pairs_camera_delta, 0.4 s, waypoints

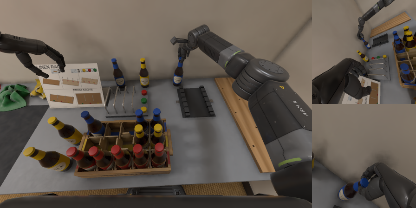R 152 -270 739, -2 54 84, -12 -84 54, 20, tips 15 31 124, 21 65 125, 4 65 125, -13 60 121, -27 61 109. L -379 -120 448, 7 57 82, -82 50 -28, 40, tips 15 -19 125, 21 -74 125, 4 -74 126, -13 -75 122, -28 -76 110. Base. Head 0 52. Camera 1426, 0 -61 -79

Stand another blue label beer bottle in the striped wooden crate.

R: position x=+0 y=-3 z=-4 grip=-15 thumb thumb_x=+1 thumb_y=+13 thumb_z=-3 index index_x=+0 index_y=-8 index_z=-2 middle middle_x=+0 middle_y=-5 middle_z=-1 ring ring_x=+0 ring_y=-2 ring_z=+0 little little_x=+0 little_y=+0 little_z=+0 | L: position x=+0 y=+0 z=+0 grip=+1 thumb thumb_x=+0 thumb_y=+0 thumb_z=+0 middle middle_x=+0 middle_y=+0 middle_z=+0 ring ring_x=+0 ring_y=+0 ring_z=+0 little little_x=+0 little_y=+1 little_z=+0 | base forward=+0 left=+0 turn_left=+0.0 | head pan=-0.1 tilt=+0.0
